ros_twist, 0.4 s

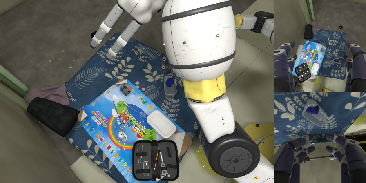R 798 -336 300, 18 70 -69, -93 35 11, 46, tips 30 -36 235, 29 36 235, -29 36 235, -29 -36 235. L 946 -46 974, 57 -8 -82, -16 -99 -1, 202, tips 29 117 235, 29 -117 235, -29 -117 235, -29 117 235. Camera 683 406 1454, 23 -41 -88, -94 -33 -9

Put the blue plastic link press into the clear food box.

right_twist: {linear: {x: -0.017, y: -0.055, z: -0.044}, angular: {x: -0.38, y: 0.13, z: -0.54}}
right_gripper: {position: 0.046}
right_thumb: {thumb_x: 0.000, thumb_y: 0.000, thumb_z: 0.000}
right_index: {index_x: 0.000, index_y: 0.000, index_z: 0.000}
right_middle: {middle_x: 0.000, middle_y: 0.000, middle_z: 0.000}
right_ring: {ring_x: 0.000, ring_y: 0.000, ring_z: 0.000}
left_twist: {linear: {x: 0.000, y: 0.000, z: 0.000}, angular: {x: 0.00, y: 0.00, z: 0.00}}
left_gripper: {position: 0.202}
left_thumb: {thumb_x: 0.000, thumb_y: 0.000, thumb_z: 0.000}
left_index: {index_x: 0.000, index_y: 0.000, index_z: 0.000}
left_middle: {middle_x: 0.000, middle_y: 0.000, middle_z: 0.000}
left_ring: {ring_x: 0.000, ring_y: 0.000, ring_z: 0.000}
